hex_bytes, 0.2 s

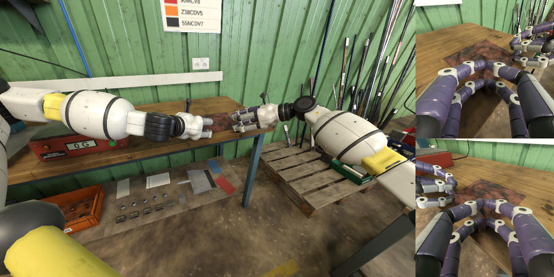R 153 356 761, -79 39 47, 52 0 86, 0, tips 29 -12 233, 29 11 233, -29 12 233, -29 -14 233. L -19 356 707, 43 39 81, 88 0 -47, 0, tips 29 13 233, 29 -10 233, -29 -11 233, -29 15 233. Camera 1259, 0 53 85, 100 0 0

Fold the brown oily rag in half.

800800800800800800C7680078C8098008978128008D181B80073C81E800800800800800800C8B8008AB81580076081080073A8158008BC80B
